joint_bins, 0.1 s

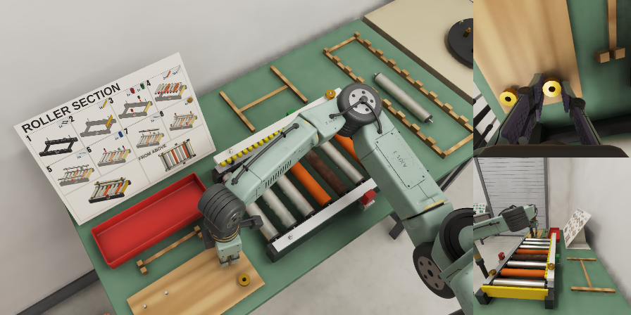R joints 10 106 -86 110 106 -88 26, 536 338 889, 0 0 -100, 97 -26 0, 26. Torso joints 618. Base. Camera 236 486 1815, 46 -29 -84, -55 -84 -2

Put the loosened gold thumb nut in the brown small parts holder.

128 127 127 128 127 129 128 33 128 128 128 128
